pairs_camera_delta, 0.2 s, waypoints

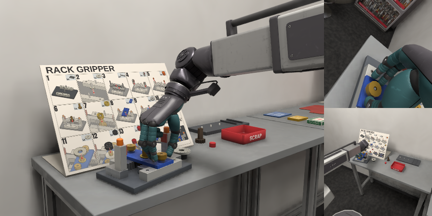R -3 105 695, 1 99 16, -80 10 -59, 30, tips 15 25 121, 24 71 123, 6 68 123, -9 31 78, -18 32 70. Camera 280, -1 -99 -16

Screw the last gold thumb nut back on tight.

position x=+0 y=+0 z=+0 rotation rx=-0.4 ry=+1.0 rz=+0.2 grip=-6 thumb thumb_x=+0 thumb_y=+2 thumb_z=+0 index index_x=+0 index_y=-3 index_z=+0 middle middle_x=+0 middle_y=-5 middle_z=+0 ring ring_x=+0 ring_y=-1 ring_z=-1 little little_x=+0 little_y=+0 little_z=+0
